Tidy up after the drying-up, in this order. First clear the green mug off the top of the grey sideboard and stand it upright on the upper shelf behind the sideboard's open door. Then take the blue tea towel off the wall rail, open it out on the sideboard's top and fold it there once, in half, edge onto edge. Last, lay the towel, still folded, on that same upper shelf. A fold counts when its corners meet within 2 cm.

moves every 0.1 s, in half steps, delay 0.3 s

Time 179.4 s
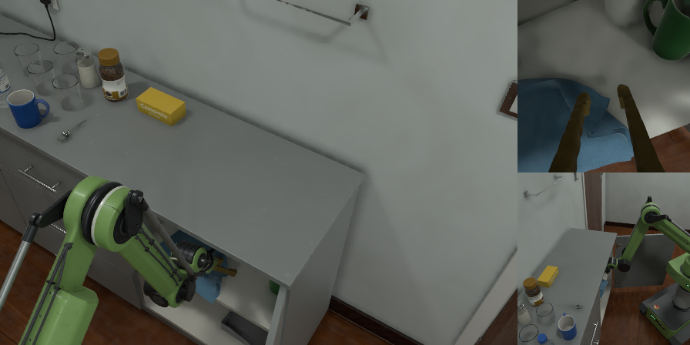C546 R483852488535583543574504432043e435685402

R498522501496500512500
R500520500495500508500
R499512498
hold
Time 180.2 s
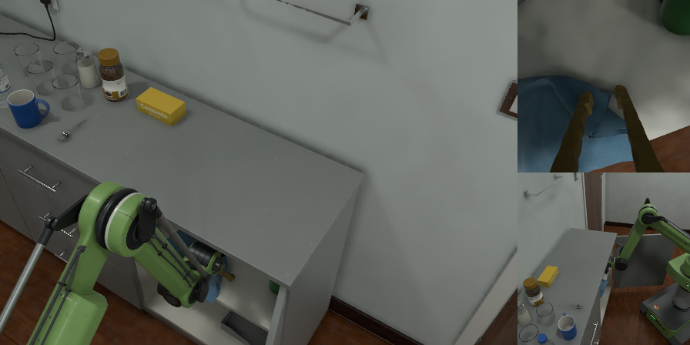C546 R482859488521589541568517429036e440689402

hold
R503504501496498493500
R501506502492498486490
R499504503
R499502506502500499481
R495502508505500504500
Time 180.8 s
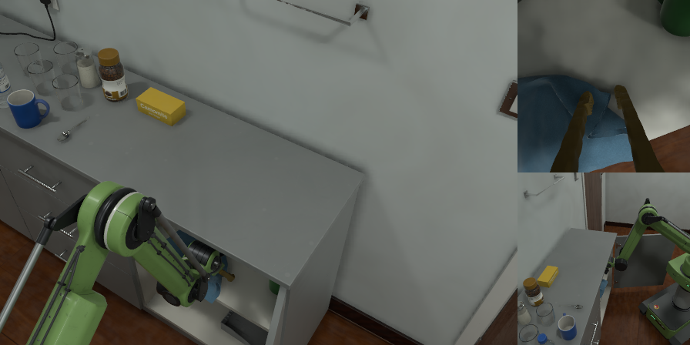C546 R482860488523589539569513429036e440689403

R494502509504500507490
R491502508506500510491
R493500507507500512493
R493502507508498509494
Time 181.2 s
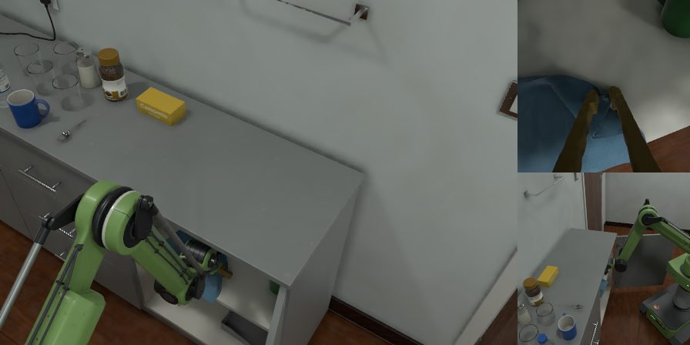C546 R482860489525589538569512429016e438690404

R495502508506498506500
R498502504502500503500
hold
hold
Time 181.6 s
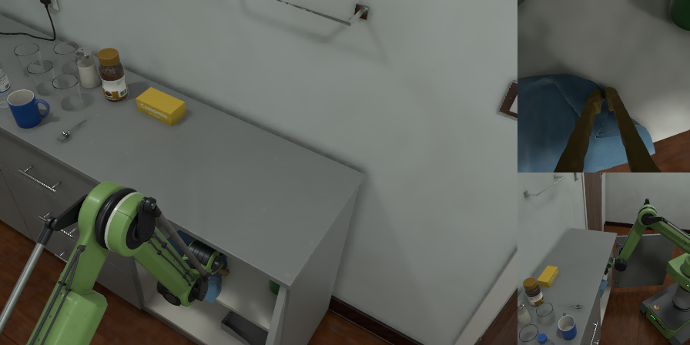C546 R481860490519589542568519430005e440690403

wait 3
R507494500504496495500
R514488500505492490500
R523480500508488486495
R525476499509488485500
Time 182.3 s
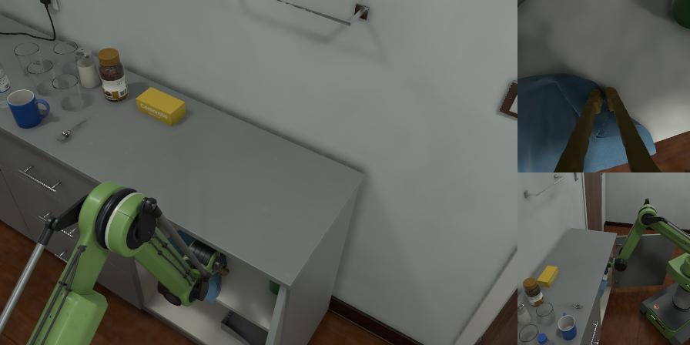C546 R480860491518589542568520430004e440690403

R522478498508490486500
R518484498506490487500
R512490500
hold
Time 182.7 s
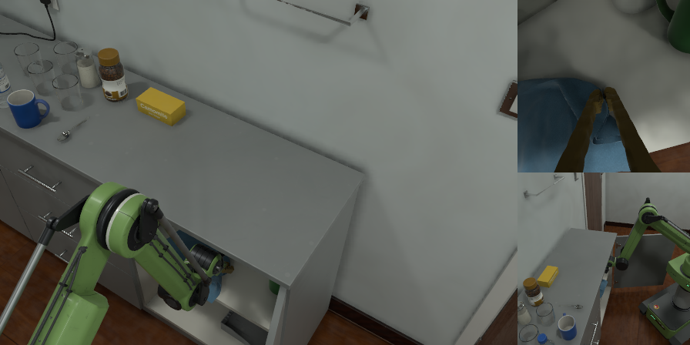C546 R485856491523584549575516436003e441689401

hold
hold
hold
hold
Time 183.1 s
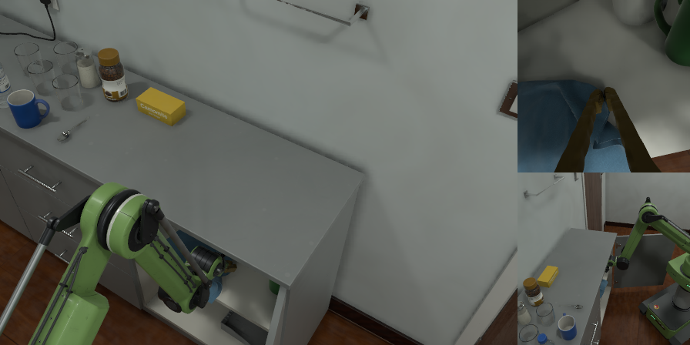C546 R487855491525582551578514439002e442688401

hold
hold
hold
hold
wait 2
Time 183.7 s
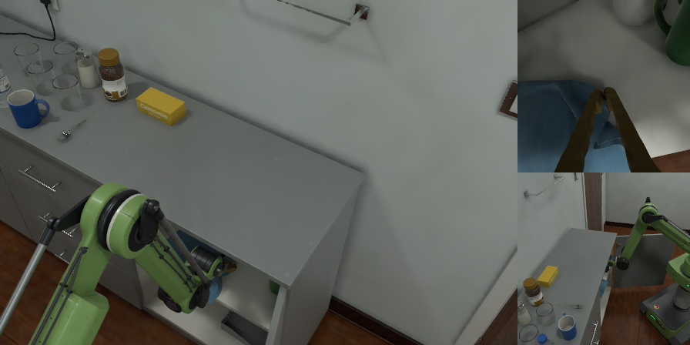C546 R487855491525582551578514439002e442688401

R508494502501496494500
R519492507502492492500
R530490510503490486500
R536490513504488483500
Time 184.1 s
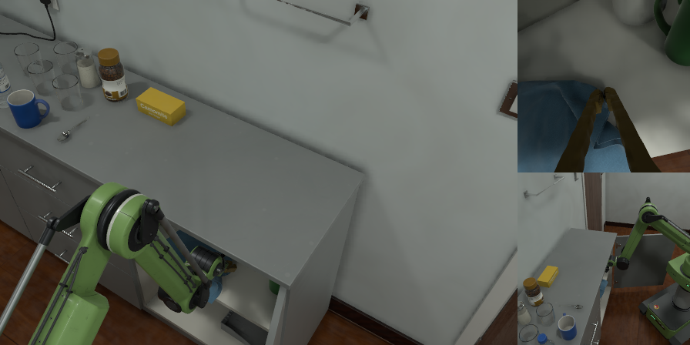C546 R487855491525582551578514439002e442688401

R539494518504486483500
R540500522505486485500
R534504524504488488500
R531508523504490491500
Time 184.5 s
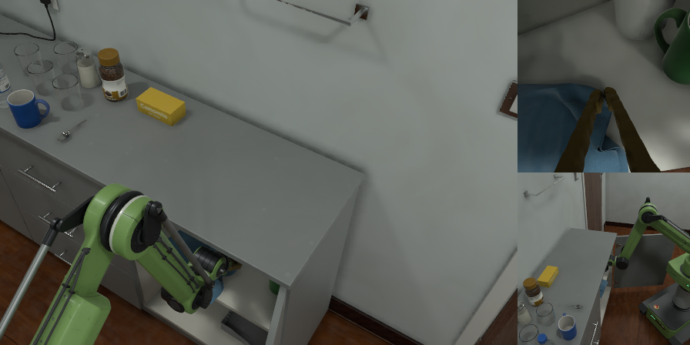C546 R492853493529579555583508445002e444689400

R526514524503492493500
R523516521504492495500
R519514519502492496500
R514512515502494499500
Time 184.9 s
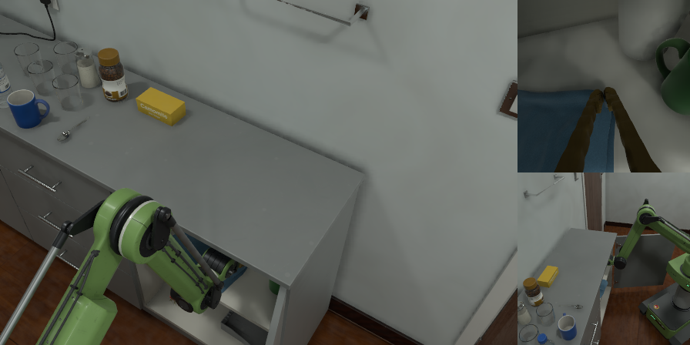C546 R499854498530575559588501453002e447694401

R507506507
hold
R500498500
hold
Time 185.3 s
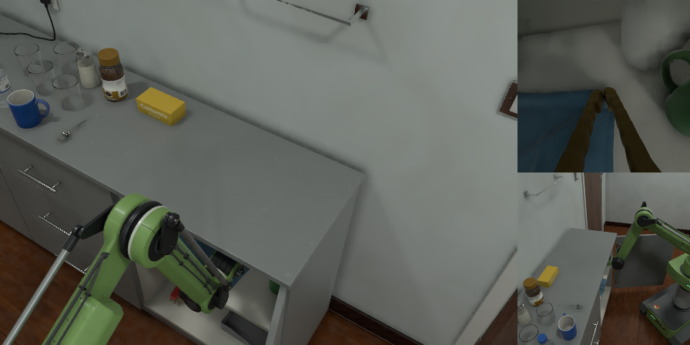C546 R503858502529573562591500458002e450699403

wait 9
R502496499502500499512
R502492499502500499525
R500490500
R499490498502500499521
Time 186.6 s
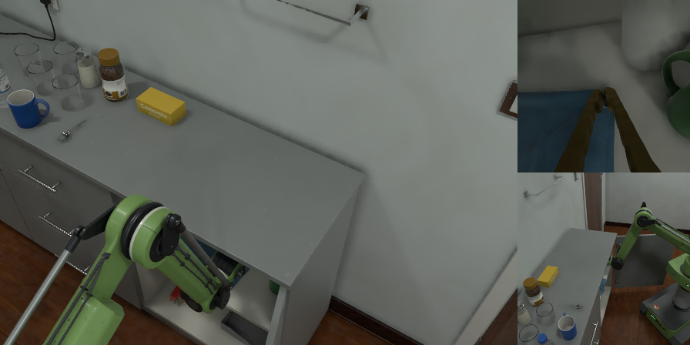C546 R504858503529573562591500458002e451699403

R492482495
R486472492503504501506
R478464490503506501500
R468462487502506499509
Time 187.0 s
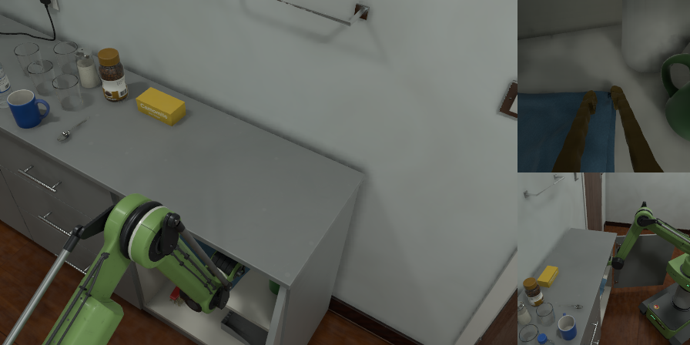C546 R503857503529572563591500458027e450698403

R448466485500506500500
R430474482498506501514
R418478482497506502500
R416478482495506503514
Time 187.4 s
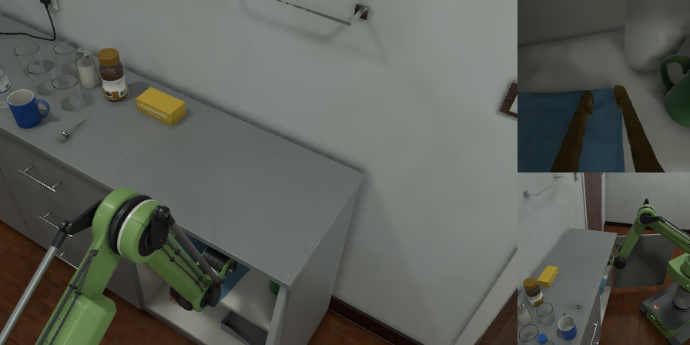C546 R498849501532571563589500455037e446692401

R415480480495506503500
R415482477493506504511
R414484476492506505500
R415486473488504507507
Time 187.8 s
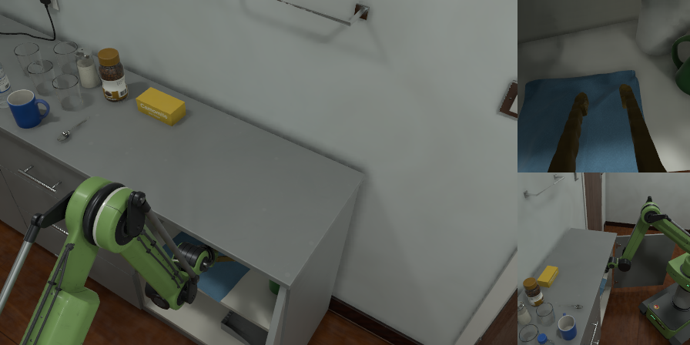C546 R480845497533573559587500451055e436685401

R416490467486502508500
R421492464485500510503
R435496472486500508500
R454496479488500507500
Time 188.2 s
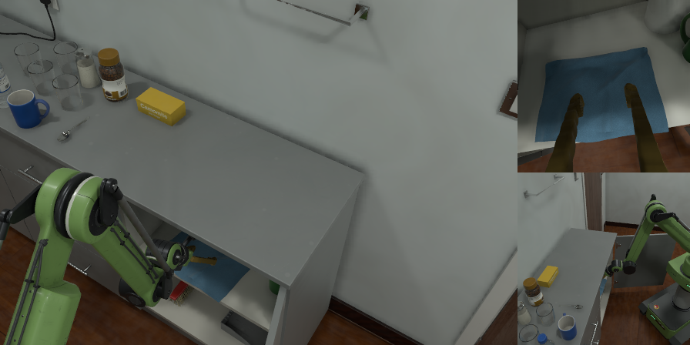C546 R462842492533579553585500447068e424678400

R476498489
hold
hold
hold
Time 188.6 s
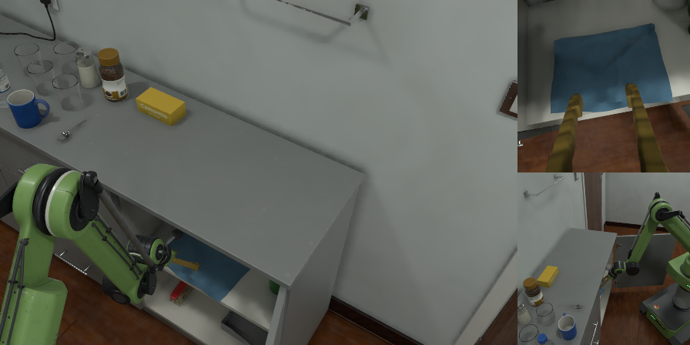C546 R450842486529585545585499447070e417673398

R512502511504500500500
R524510527507502496500
R538518547512504493500
R548520558515506490500
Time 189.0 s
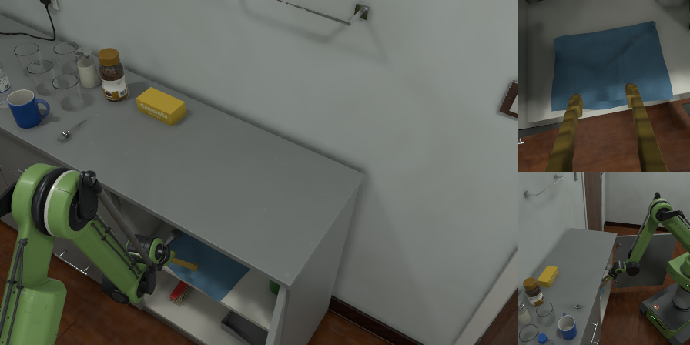C546 R450842486528585545585500447070e416672398

R552522562515506490500
R551524560514506492500
R549526559512504493500
R547526556509502492500
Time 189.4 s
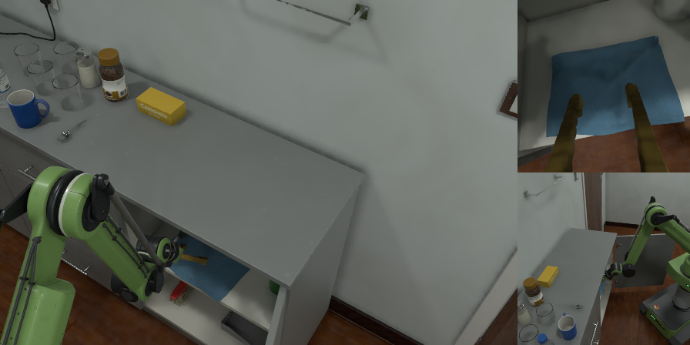C546 R458846496534579551583500445070e419679403

R542526552507502493500
R536524546507502496500
R526524534505502497500
R517526520
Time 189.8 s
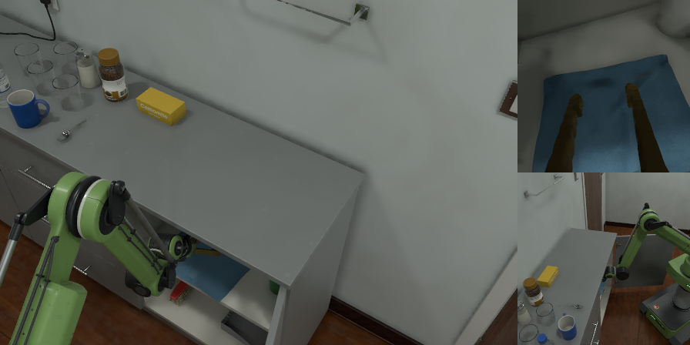C546 R468852509539573556582500442070e424690410

R509528511
R506524506
R502514503
R502504499
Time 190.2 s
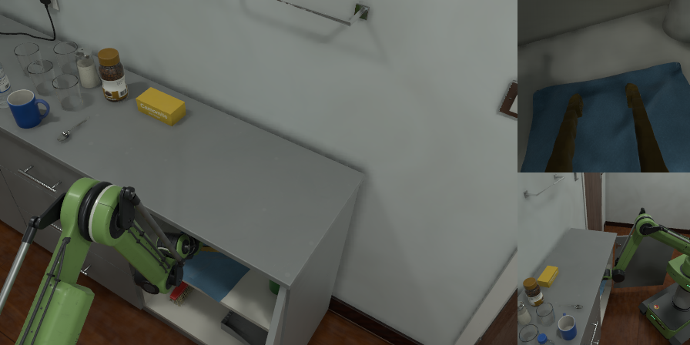C546 R473858516541571557581500441070e426698414

hold
hold
R505502508500498500500
R509502518500496500500
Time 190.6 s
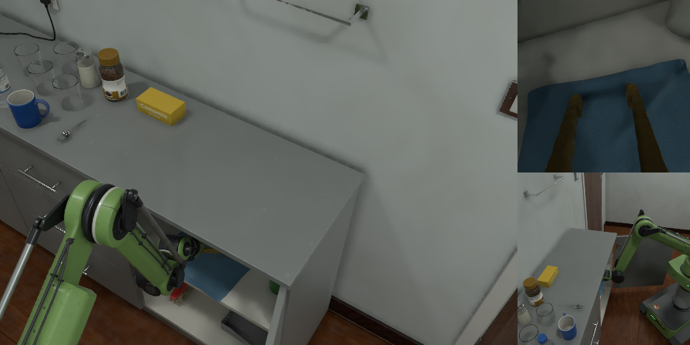C546 R473860516541571558581500441070e427701416

R510502524500494500500
R511502529500494500500
R512502530500494500500
R511502529502494499500
R510502524
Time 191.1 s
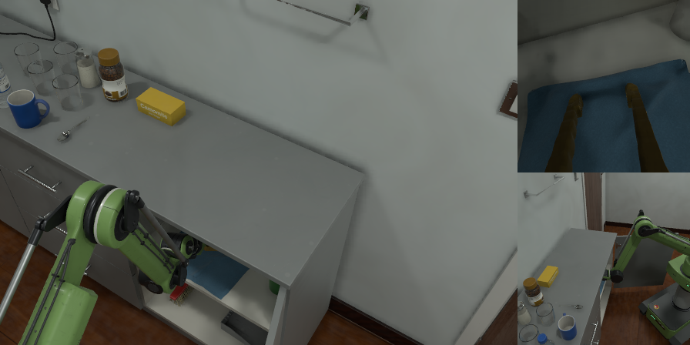C546 R475860519540570559582500443070e428702416

R508502521500496500500
R506502513
hold
hold
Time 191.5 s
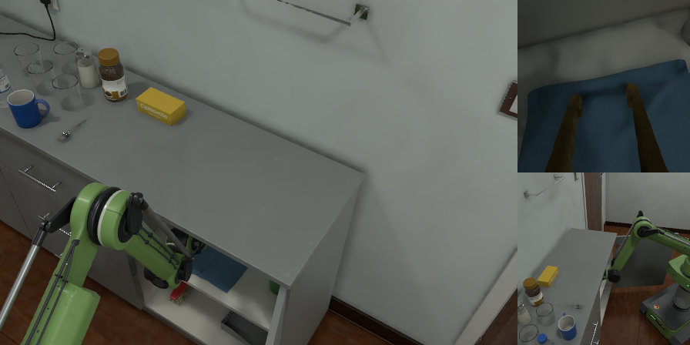C546 R477860525538570560584500446070e429704416

hold
R499488498503500498500
R496472493505500497505
R486462481505500497500
R476460465502500499515
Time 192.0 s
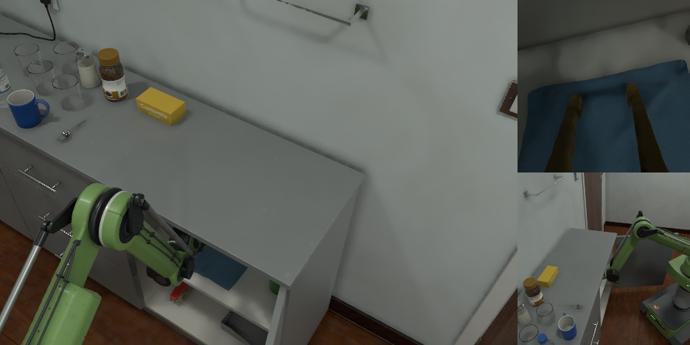C546 R477860526537570561585500447070e430705416

R466462448498500501500
R458462437495500503513
R452466431493500504500
R452468431492500505507
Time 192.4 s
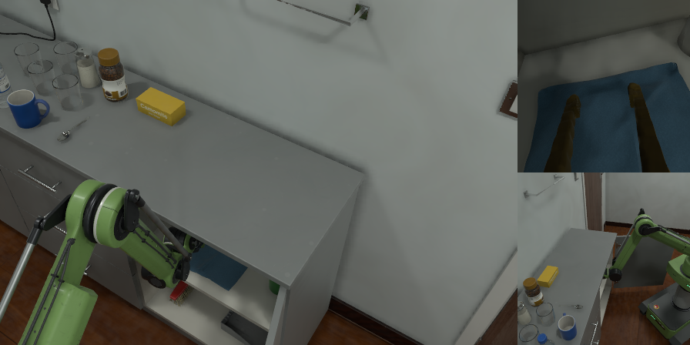C546 R475854522538568563585500447082e428699414

R451470429488500507500
R448474428486500508500
R447478430485500510500
R450482435483500511500
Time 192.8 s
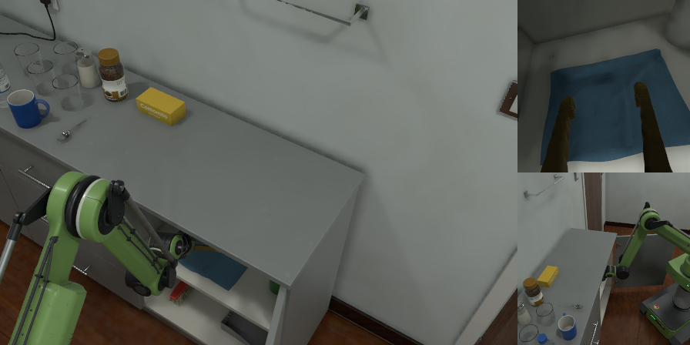C546 R465847509537571560585500447096e423687408

R457484446486500508500
R468488461490500506500
R485494479493500504500
hold
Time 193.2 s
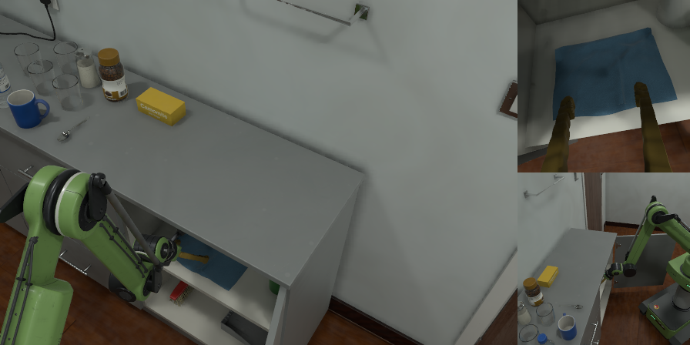C546 R454842494532579552585500447096e418676401

R500500500
hold
hold
hold
